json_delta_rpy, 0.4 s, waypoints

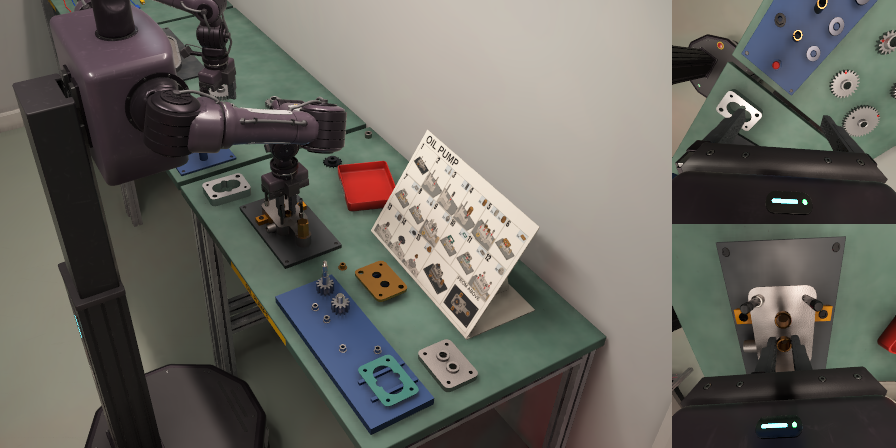R 393 8 32, 0 0 -100, 100 6 0, 21. L 370 354 172, 0 0 -100, 81 58 0, 110. Base. Camera -247 -1406 1256, 37 68 -63, 87 -49 0

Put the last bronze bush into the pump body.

{"right": {"position": {"x": 0.0, "y": -0.7, "z": -1.6}, "rotation": {"roll": -0.1, "pitch": 0.0, "yaw": 0.0}, "grip": 0.28}, "left": {"position": {"x": 0.4, "y": -0.2, "z": -0.1}}, "base": {"forward": -0.2, "left": -0.1, "turn_left": 0.0}}
